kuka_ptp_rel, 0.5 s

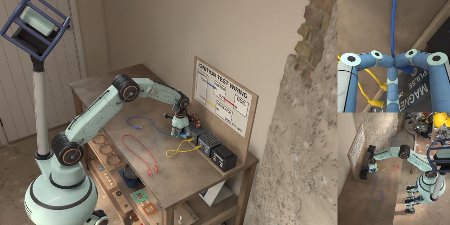R joints 2 39 77 0 52 0, 587 -17 37, 5 0 -100, 100 -3 5, 2, tips 0 -8 132, 9 4 132, -9 3 132. Torso joints 244. Base. Camera -294 -1181 1258, 46 67 -59, 83 -56 1

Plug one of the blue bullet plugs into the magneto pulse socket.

PTP_REL {A1 -0.08, A2 -0.34, A3 0.70, A4 -0.31, A5 -1.58, A6 0.20}
GRIP(0.0)
SET_thumb({thumb_x 0.0, thumb_y -4.3, thumb_z 3.9})
SET_index({index_x 5.8, index_y 3.7, index_z 5.9})
SET_middle({middle_x -6.2, middle_y 3.4, middle_z 5.6})
